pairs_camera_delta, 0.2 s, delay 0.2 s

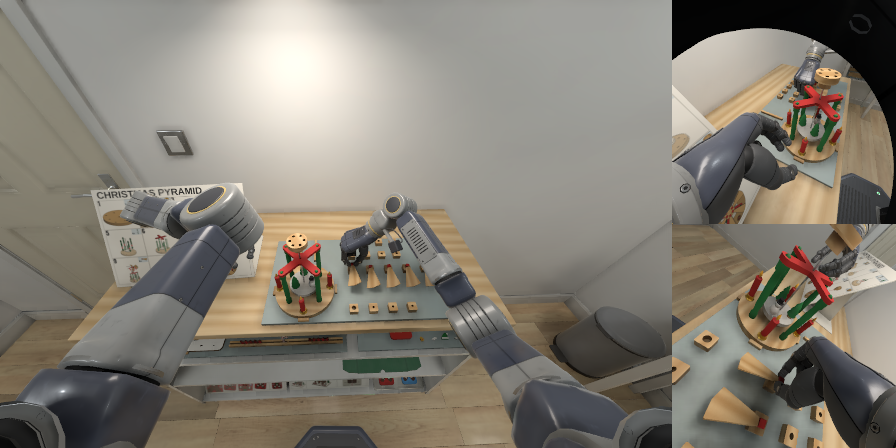R 52 123 702, 0 74 67, -100 2 -2, 0, tips 15 37 123, 16 57 124, 7 45 63, -11 43 56, -22 42 51. L -252 93 597, 44 87 21, -70 48 -53, 28, tips 15 -25 125, 24 -69 125, 7 -68 126, -10 -40 66, -22 -39 60. Base. Camera 621, 0 -74 -67

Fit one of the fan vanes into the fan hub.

R: position x=-1 y=-20 z=-19 rotation rx=+0.0 ry=-0.1 rz=+0.0 thumb thumb_x=+1 thumb_y=+14 thumb_z=-5 index index_x=+2 index_y=-13 index_z=-5 middle middle_x=+0 middle_y=+0 middle_z=+0 ring ring_x=+0 ring_y=+0 ring_z=+0 little little_x=+0 little_y=+0 little_z=+0 | L: position x=+0 y=+0 z=+0 grip=+1 thumb thumb_x=+0 thumb_y=+0 thumb_z=+0 ring ring_x=+0 ring_y=+0 ring_z=+0 little little_x=+0 little_y=+0 little_z=-1 | base forward=+0 left=+0 turn_left=+0.0
